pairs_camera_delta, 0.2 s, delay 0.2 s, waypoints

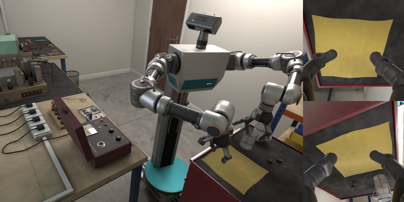R 291 230 857, 14 80 59, -37 -51 78, 50, tips 0 -35 145, 23 102 129, 0 33 146, -23 102 129. L 508 166 976, -9 88 46, 60 42 -68, 50, tips 0 35 145, 23 -103 129, 0 -33 146, -23 -103 129. Base. Camera 1682, 11 -87 -48

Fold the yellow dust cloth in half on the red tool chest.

R: position x=+19 y=-5 z=-6 rotation rx=-4.7 ry=-10.2 rz=+1.3 grip=-1 thumb thumb_x=+0 thumb_y=+0 thumb_z=+0 index index_x=+0 index_y=-1 index_z=+0 middle middle_x=+0 middle_y=+0 middle_z=+0 ring ring_x=+0 ring_y=-1 ring_z=+0 | L: position x=+0 y=+0 z=+0 rotation rx=-0.1 ry=+0.0 rz=+0.0 grip=-1 thumb thumb_x=+0 thumb_y=+0 thumb_z=+0 index index_x=+0 index_y=-1 index_z=-1 middle middle_x=+0 middle_y=+0 middle_z=+0 ring ring_x=+0 ring_y=-1 ring_z=-1 | base forward=+0 left=+0 turn_left=+0.0
